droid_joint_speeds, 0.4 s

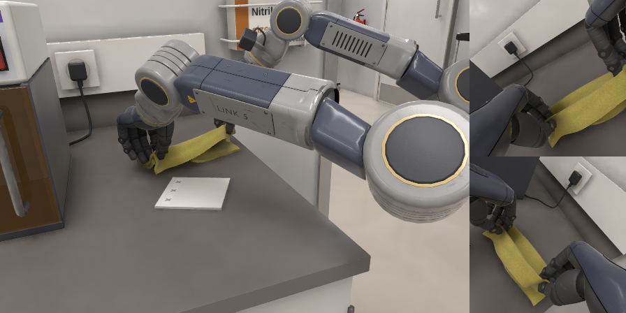R joints -42 62 35 59 -39 -71 18, 662 37 52, 6 10 -99, 99 -10 5, 0, tips 15 37 125, 22 51 126, 4 50 126, -12 47 122, -28 49 110. L joints 23 64 -45 46 68 -53 -28, 735 164 30, 18 -22 -96, -84 48 -27, 0, tips 20 -47 121, 20 -61 126, 3 -55 125, -12 -50 121, -28 -52 109. Torso joints 524. Camera 333 671 277, 41 -83 -38, -91 -42 -4

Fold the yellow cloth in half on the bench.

[0.05, 0.11, 0.09, -0.16, 0.04, -0.15, 0.11, 1.00, 0.000, 0.000, 0.000, 0.000, 0.000, 0.000, 0.000, 0.000, 0.000, 0.000, 0.000, 0.000, 0.000, 0.000, 0.000, 0.00, -0.02, -0.04, -0.07, 0.13, 0.06, -0.14, 1.00, 0.000, 0.000, 0.000, 0.000, 0.000, 0.000, 0.000, 0.000, 0.000, 0.000, 0.000, 0.000, 0.000, 0.000, 0.000, 0.002]
